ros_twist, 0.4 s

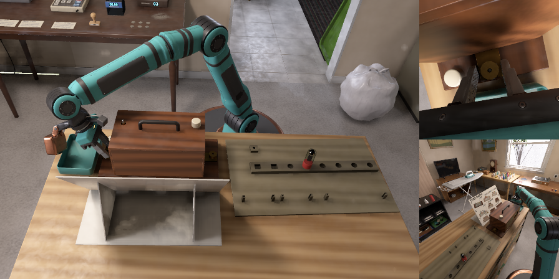R 497 -579 46, 5 44 -89, 99 -13 0, 37. Camera 1329 -368 954, -68 11 -72, 11 99 5

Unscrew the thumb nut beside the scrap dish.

twist: {linear: {x: -0.003, y: 0.002, z: 0.001}, angular: {x: -0.01, y: -0.02, z: -1.12}}
gripper: {position: 0.037}
